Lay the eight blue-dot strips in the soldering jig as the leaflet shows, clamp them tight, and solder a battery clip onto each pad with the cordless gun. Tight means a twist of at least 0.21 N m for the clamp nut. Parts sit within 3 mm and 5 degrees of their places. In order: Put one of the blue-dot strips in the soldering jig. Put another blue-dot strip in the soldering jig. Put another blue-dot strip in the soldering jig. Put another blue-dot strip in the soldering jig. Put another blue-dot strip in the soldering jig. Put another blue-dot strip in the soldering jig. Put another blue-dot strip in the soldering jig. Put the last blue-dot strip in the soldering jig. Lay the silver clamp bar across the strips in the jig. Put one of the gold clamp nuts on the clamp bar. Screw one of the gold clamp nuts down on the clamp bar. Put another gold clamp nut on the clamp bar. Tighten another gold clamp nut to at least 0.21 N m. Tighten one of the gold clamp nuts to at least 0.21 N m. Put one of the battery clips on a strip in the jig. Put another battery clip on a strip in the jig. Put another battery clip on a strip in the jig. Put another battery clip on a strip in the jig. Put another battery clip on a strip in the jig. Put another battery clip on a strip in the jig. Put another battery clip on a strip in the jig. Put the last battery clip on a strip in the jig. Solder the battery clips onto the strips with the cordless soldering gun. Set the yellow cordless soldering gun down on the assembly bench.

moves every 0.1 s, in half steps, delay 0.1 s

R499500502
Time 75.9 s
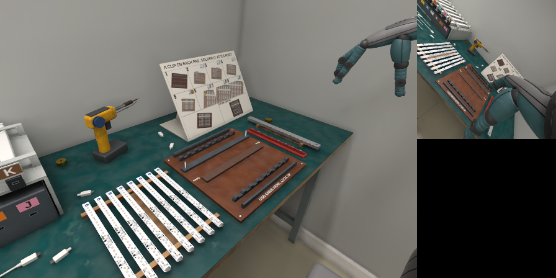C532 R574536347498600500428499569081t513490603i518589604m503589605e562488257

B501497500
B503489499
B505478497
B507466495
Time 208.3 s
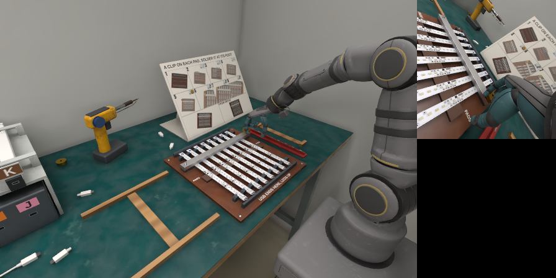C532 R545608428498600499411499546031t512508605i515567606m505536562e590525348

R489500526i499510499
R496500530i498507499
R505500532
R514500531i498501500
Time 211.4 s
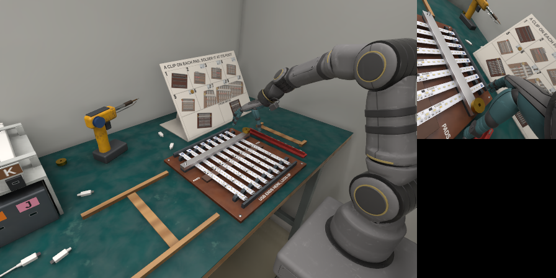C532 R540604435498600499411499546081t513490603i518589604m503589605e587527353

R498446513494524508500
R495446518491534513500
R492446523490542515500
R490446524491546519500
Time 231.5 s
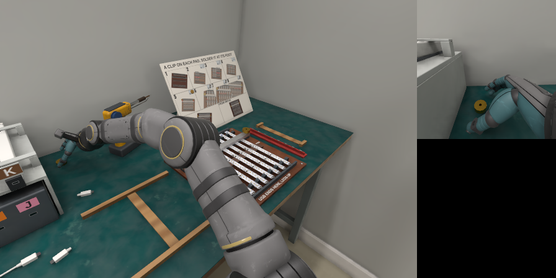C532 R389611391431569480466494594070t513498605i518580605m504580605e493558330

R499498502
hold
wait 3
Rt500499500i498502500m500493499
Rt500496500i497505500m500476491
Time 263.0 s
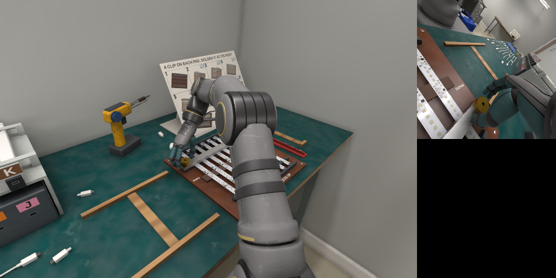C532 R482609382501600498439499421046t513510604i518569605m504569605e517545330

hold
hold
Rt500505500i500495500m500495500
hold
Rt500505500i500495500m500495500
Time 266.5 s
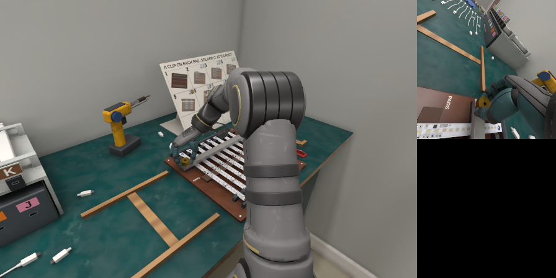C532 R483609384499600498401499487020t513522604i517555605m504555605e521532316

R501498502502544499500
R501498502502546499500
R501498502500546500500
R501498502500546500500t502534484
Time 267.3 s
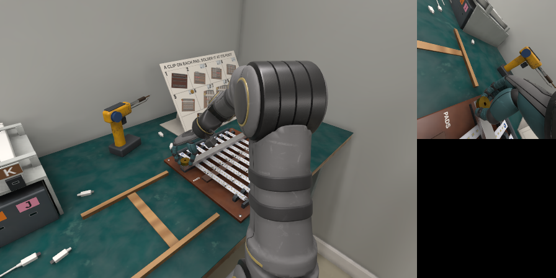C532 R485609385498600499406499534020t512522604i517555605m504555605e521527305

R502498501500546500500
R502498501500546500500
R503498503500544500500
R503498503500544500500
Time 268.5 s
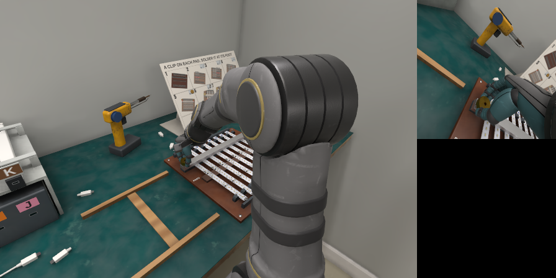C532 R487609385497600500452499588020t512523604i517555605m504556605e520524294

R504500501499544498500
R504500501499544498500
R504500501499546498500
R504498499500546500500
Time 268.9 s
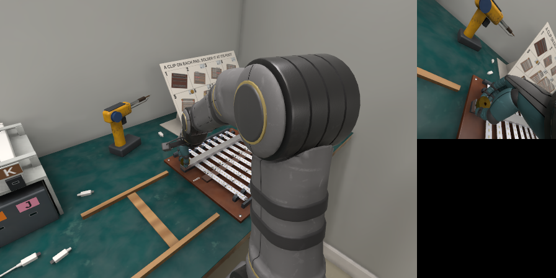C532 R487609384498600500474499596020t512523604i517555605m502556605e519523293

R506498498500546500500
R506498498499546498500
R506498498499546498500
R504498499501546498500
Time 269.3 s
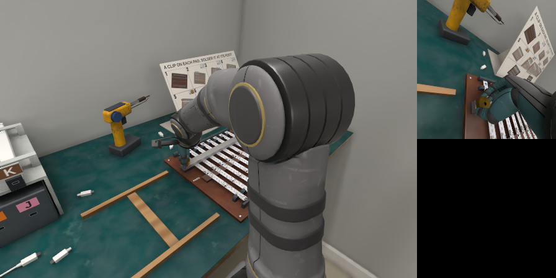C532 R488609384497600501497499600020t513523604i517555605m502556605e518524293

R506498498501546498500
R506498498499546498500
R506498498499546498500
R506498498499546498500
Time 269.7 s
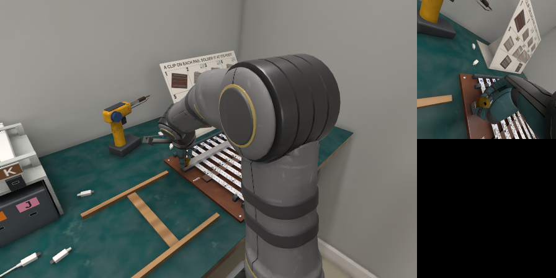C532 R488609383498600502521499598020t513523604i517555605m502556605e515524294

R506498498499548498500
R505498496499548498500
R505498496499546498500
R505498496499546498500
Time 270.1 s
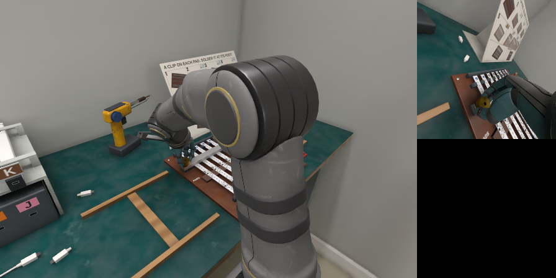C532 R488609383498600502544499590020t513523604i517555605m502556605e512525296

R503498497499546498500
R503498497499546498500
R503498495499546498500
R503498495498546499500
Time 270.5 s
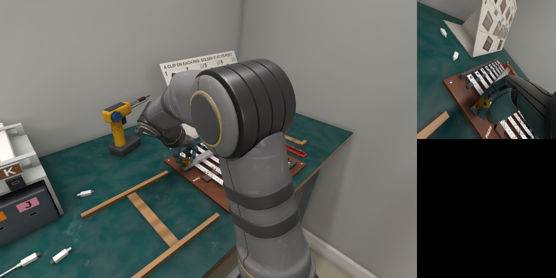C532 R488609382499600503564498577020t513523604i517555605m502556605e508527299

R503498495498546499500
R503498495498546499500
R503498495499546498500
R503498495500546500500
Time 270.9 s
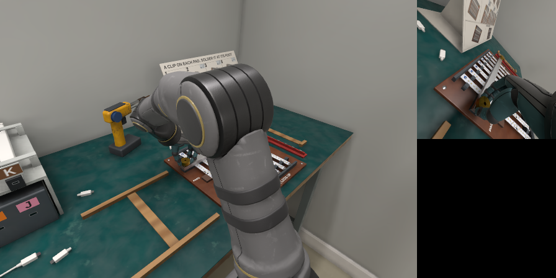C532 R488609381500600502580499559020t513523604i517555605m502556605e504529303

R503498495500546500500
R503498495500546500500t501532485
R503498495498540499500
hold
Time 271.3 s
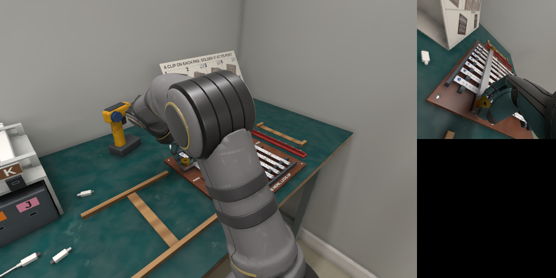C532 R488609381500600503592499539020t513523604i517555605m502556605e500532306

hold
hold
hold
hold
R501498498500500500500
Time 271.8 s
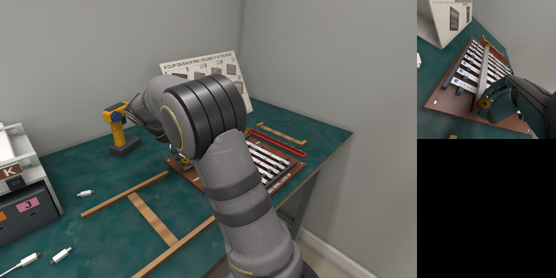C532 R488609381500600503594499534020t512523604i517554605m502556605e499533307

hold
hold
R501498498
R500498500500500500500
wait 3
R500500500i499476490m502485493
hold
hold
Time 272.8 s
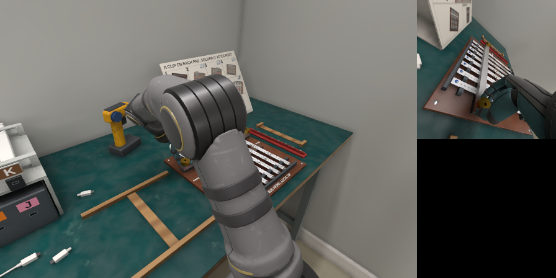C532 R488609381500600503594499534019t511522604i519553605m503556605e499533307

hold
Rt503528490i496483493m500488495
R500498500t501511497i498494498m500495498
Rt501500500i500501500m500501500
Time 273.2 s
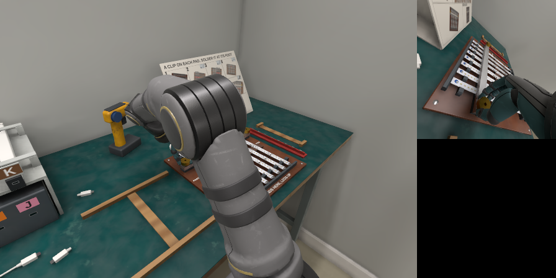C532 R488609381500600503594499534020t510521604i519552605m504556605e499533308

Rt501499500i501501500
Rt501499500i501501500m500502500
Rt500498500i500502500m500502500
Rt501496500i500506500m500505500
Rt501491500i499513499m500510500
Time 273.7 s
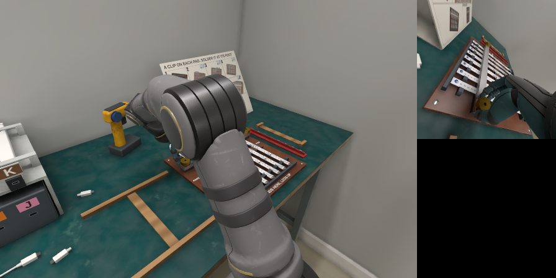C532 R488609381500600503594499534025t511519604i521555606m504559605e499533307

Rt502491500i498514500m500510500
Ri498509500m500506500
Ri498504500
hold
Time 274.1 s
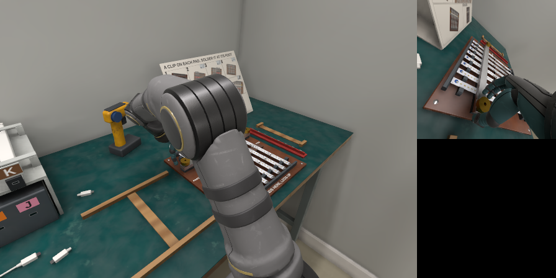C532 R488609381500600503594499534046t512510604i519569605m504569605e499533307

hold
R501488498
R502476493498500499500
R502474491498484499500
R502482493498464499500
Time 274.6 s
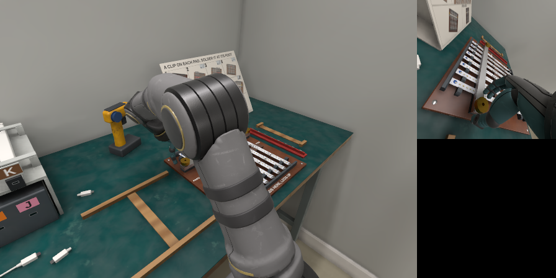C532 R488607380500600503594499534046t513510604i518569605m504569605e499533307

R501492498500446500500
R500498500500438500500
R500500500500434500500
R500500500500434500500
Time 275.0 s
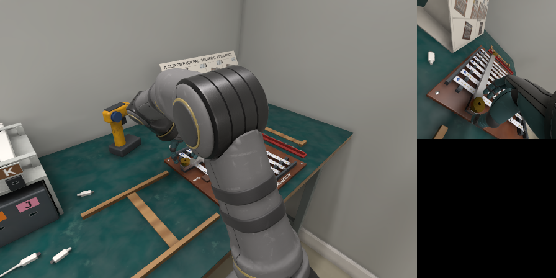C532 R489606381500600502579499561046t513510604i518569605m504569605e505529301

R500500500500434500500
R500498500500434500500
R500498500500434500500
R500500500500434500500
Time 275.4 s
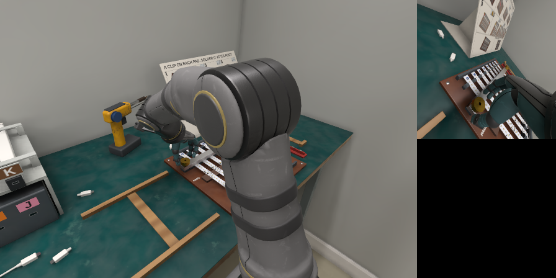C532 R489606382499600502553499585046t513510604i518569605m504569605e511525297

R500500500500434500500
R501500502500434500500
R501498502501434502500
R501498502501434502500
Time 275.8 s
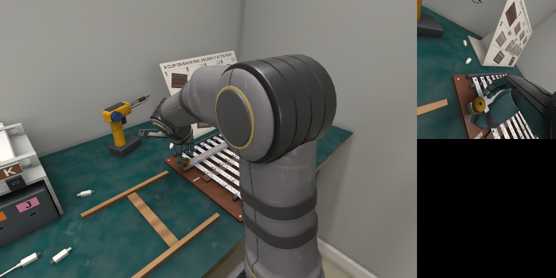C532 R489606383499600501521499598046t513510604i518569605m504569605e516524293

R500500500501434502500
R500500500500434500500
R502498501500434500500
R502498501500434500500
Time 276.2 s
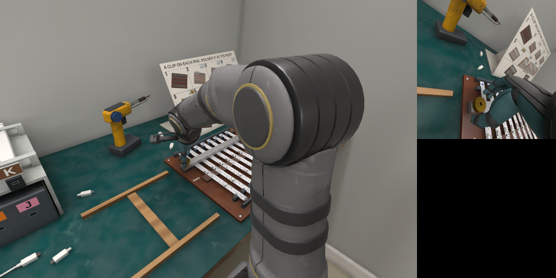C532 R488606384498600500486499599046t513510604i518569605m504569605e519523291

R502498501500432500500
R501500502502432499500
R499500502502432499500
R499500502502432501500
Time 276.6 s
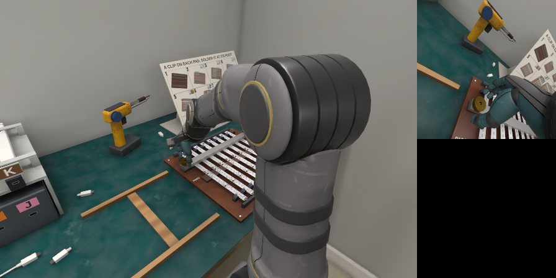C532 R488606384499600500452500588046t513510604i518569605m504569605e520523292

R499498502501432502500
R499496502501432502500
R499498502501432502500
R499498502501432502500
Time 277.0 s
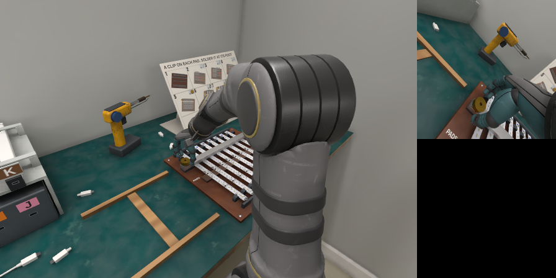C532 R486605385498600499425499566046t513510604i518569605m504569605e520524297

R499500502501432502500
R499500502500434500500
R500500500500434500500
R500500500500434500500
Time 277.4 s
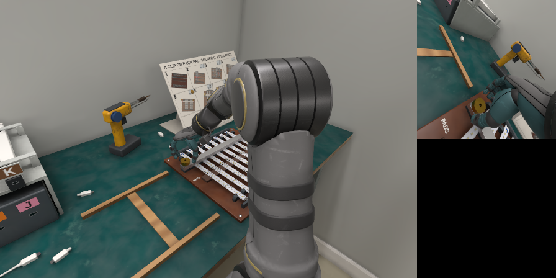C532 R485605385498600499406499535046t513510604i518569605m504569605e519526304

R500500500500434500500
R501500502500434500500
R501500502500434500500
R500500500500434500500
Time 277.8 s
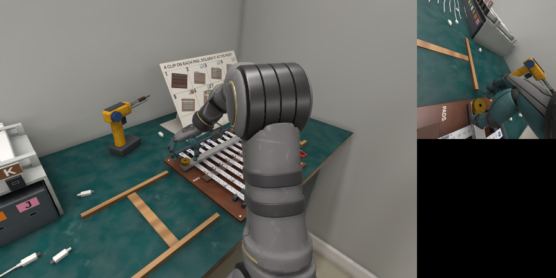C532 R484605385499600499400499501046t513510604i518569605m504569605e518530311

R500500500500434500500
R500500500498434501500
R501500502498434501500
R501500502500434500500
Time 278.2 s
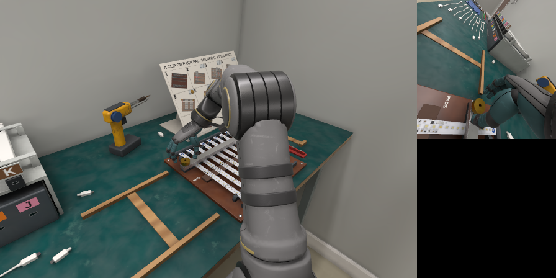C532 R483605384499600498406499466046t513510604i518569605m504569605e517535319

R501500502500434500500
R500500500500434500500
R500500500500434500500
R500500500500436500500
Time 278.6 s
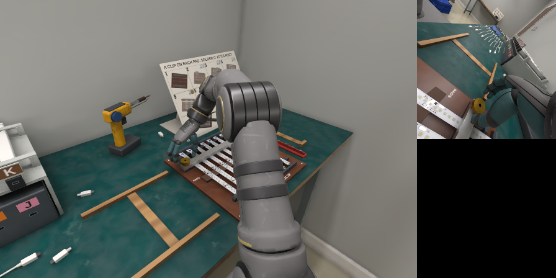C532 R482605383500600498424499435046t513510604i518569605m504569605e516541326

R500500500500452500500
hold
hold
hold
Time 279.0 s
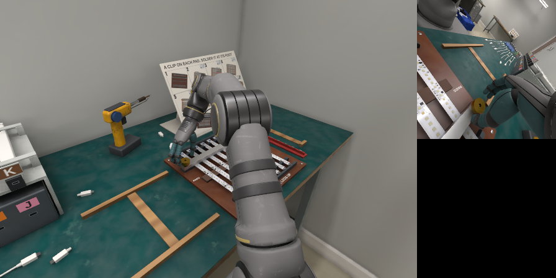C532 R482605382500600498438499421046t513510604i518569605m504569605e514544329

hold
R500504500
R500510500
R500514500
R501518502
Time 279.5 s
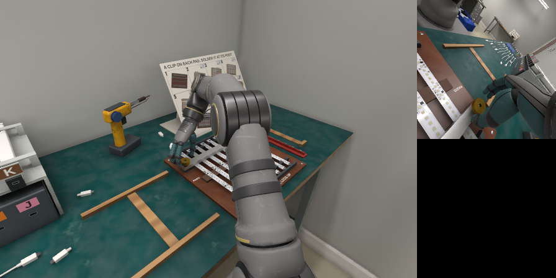C532 R482606382500600498439499421046t513510604i518569605m504569605e514544329

R501516502
R501512502
R500508500
hold
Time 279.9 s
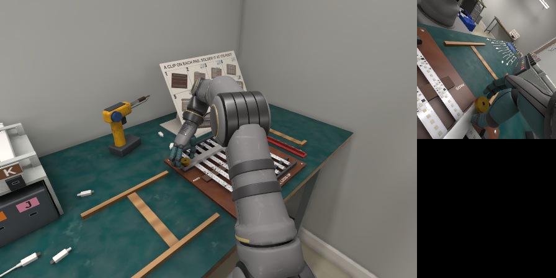C532 R482609382500600498439499421046t513510604i518569605m504569605e514545330

hold
hold
hold
Rt500506500i500495500m500495500
hold
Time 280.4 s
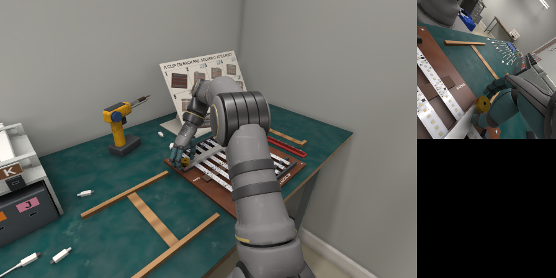C532 R482609382500600498439499421045t513510604i518568605m504568605e514545329

Ri500495500m500495500
Rt500504500i500495500m500495500
Rt500504500i500495500m500495500
Ri500495500m500495500
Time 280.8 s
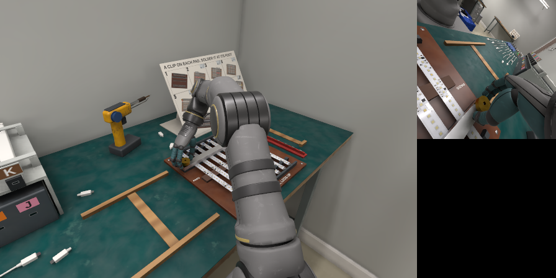C532 R482609382500600498439499421032t513516604i518562605m504561605e514545329

Rt500504500i500495500m500495500
Ri500495500m500495500
Rt500504500i500495500m500495500
Rt500499500i500499500m500499500
Rt501511498i499493498m500496498
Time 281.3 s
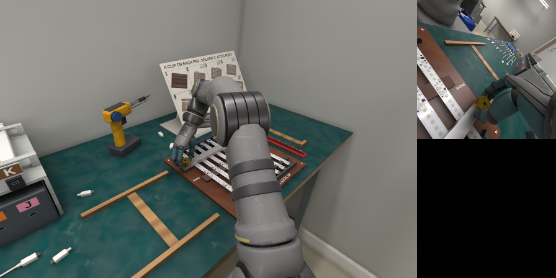C532 R482609382500600498439499421023t513520604i518556605m504556605e514545329

Rt502523493i499485495m500493497
Rt503533487i499479492m500489495
Ri499479491
Rt504532486i499477491m500487495
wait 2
Rt505534484i501475490
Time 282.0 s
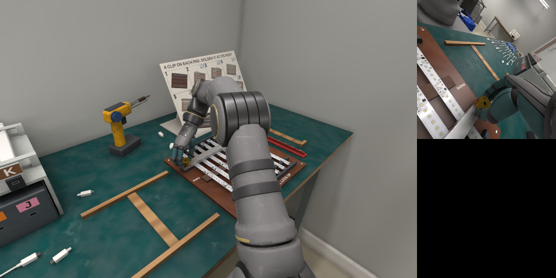C532 R483609382500600498439499421020t512522604i515556605m502554605e514545329

Rm502488495
hold
R500498500
R500498500500506500500
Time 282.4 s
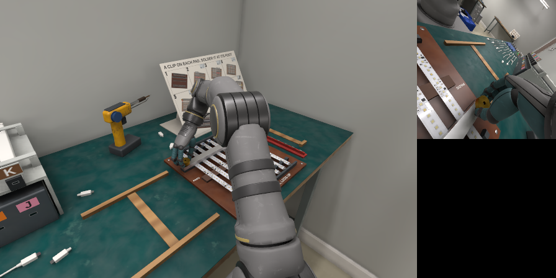C532 R482609382500600498439499421020t512522604i519555605m503554605e514545330

R500498500500518500500
R502498499500532500500
R502498499500540500500
R500498500500544500500
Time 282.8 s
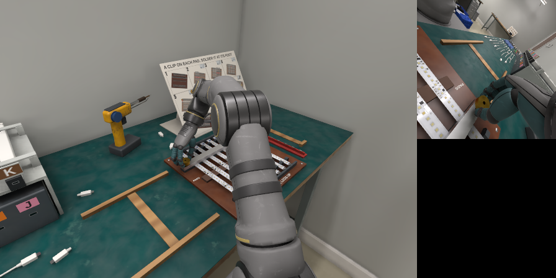C532 R482609383500600498431499427020t511522604i520555605m504554605e515543328

R500498500500544500500
R500498500500544500500
R500498500500546500500t509535484
R500498500500546500500
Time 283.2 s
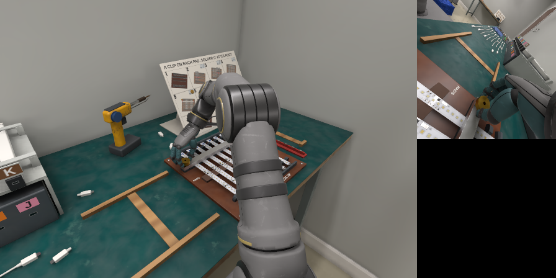C532 R483609383500600498416499445019t508522604i520554605m504555605e517539324

R500498500500546500500
R500500500500546500500t511535483
R500498500500544500500
R501498502500544500500
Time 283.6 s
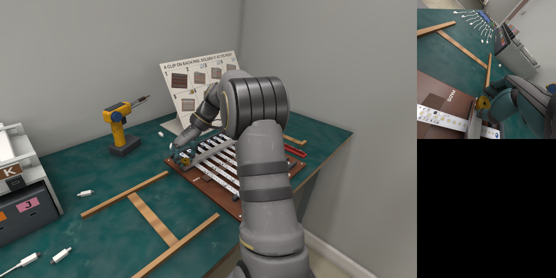C532 R483609384499600498406499467019t509522604i520554605m504555605e518535319

R501498502500544500500
R500498500500546500500t512535483i497477489
R500498500500546500500
R500498500500546500500
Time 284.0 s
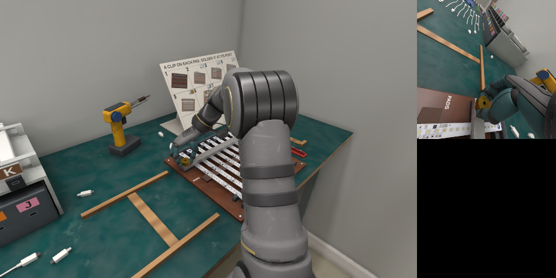C532 R483609384499600498401498490020t510522604i517555605m504555605e518532314

R501498502500546500500
R500498500500542500500
R500498500500534500500
R502498499500524500500
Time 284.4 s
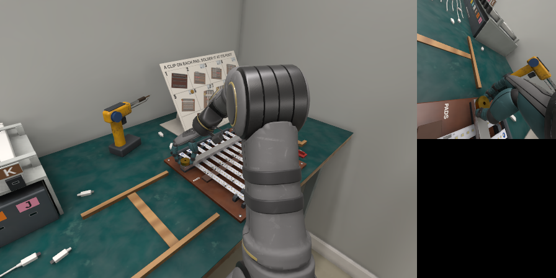C532 R484609385498600498401498513020t511522604i514556605m503554605e519529310

R502498499500518500500
R502498499500516500500
R500498500500516500500
R500498500500518500500
